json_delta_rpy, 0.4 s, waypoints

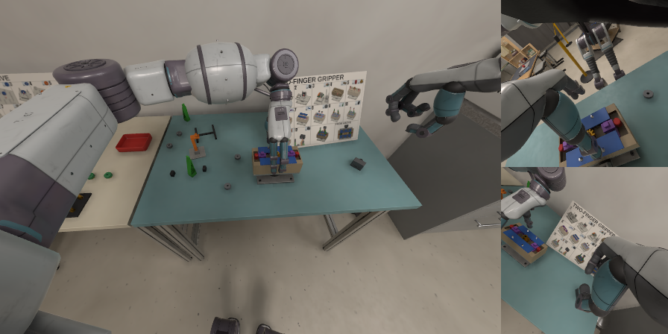R 614 -298 300, 0 0 -100, 90 43 0, 13, tips 24 34 133, 26 82 135, 9 54 93. L 610 10 147, -1 -2 -100, 96 28 -1, 119, tips 22 12 152, 33 -129 154, 9 -127 154. Base. Head 11 51. Camera 202 14 561, 62 12 -77, 18 -98 0

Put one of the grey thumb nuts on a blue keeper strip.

{"right": {"position": {"x": 0.1, "y": 0.0, "z": -0.1}, "grip": 0.12, "thumb": {"thumb_x": 0.1, "thumb_y": 0.0, "thumb_z": 0.0}, "index": {"index_x": -0.5, "index_y": 0.6, "index_z": 0.4}, "middle": {"middle_x": 0.0, "middle_y": 0.0, "middle_z": 0.1}}, "left": {"position": {"x": 11.5, "y": 21.7, "z": 6.0}, "rotation": {"roll": 0.1, "pitch": 0.0, "yaw": 9.4}, "grip": 0.90, "thumb": {"thumb_x": -0.6, "thumb_y": -9.7, "thumb_z": 1.1}, "index": {"index_x": 0.1, "index_y": 6.7, "index_z": 0.7}, "middle": {"middle_x": 0.1, "middle_y": 5.0, "middle_z": 0.2}}, "base": {"forward": 0.0, "left": -0.1, "turn_left": 0.0}}
